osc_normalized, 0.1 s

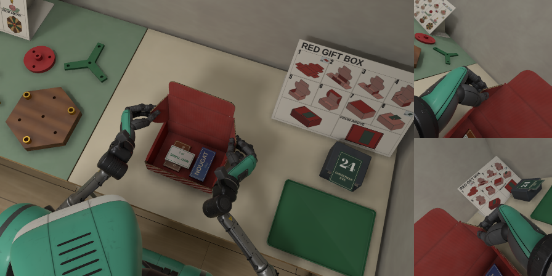R 544 -169 186, 79 51 -34, 54 -84 -1, 0, tips 15 38 124, 21 51 126, 4 51 124, -12 50 121, -27 48 109. L 549 90 187, 77 -54 -34, -58 -82 0, 0, tips 15 -39 124, 21 -52 125, 4 -52 125, -13 -50 121, -28 -49 110. Base. Camera 91 -219 1226, 38 12 -92, 34 -94 2

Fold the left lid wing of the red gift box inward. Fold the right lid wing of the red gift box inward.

[0.000, -0.003, -0.013, 0.000, 0.000, 0.000, 1.00, 0.000, 0.000, 0.000, 0.000, 0.000, 0.000, 0.000, 0.000, 0.000, 0.000, 0.000, 0.000, 0.000, 0.000, 0.000, 0.000, 0.000, 0.000, 0.000, 0.000, 0.000, 1.00, 0.000, 0.000, 0.000, 0.000, 0.000, 0.000, 0.000, 0.000, 0.000, 0.000, 0.000, 0.000, 0.000, 0.000, 0.000, 0.000, 0.000, 0.000]
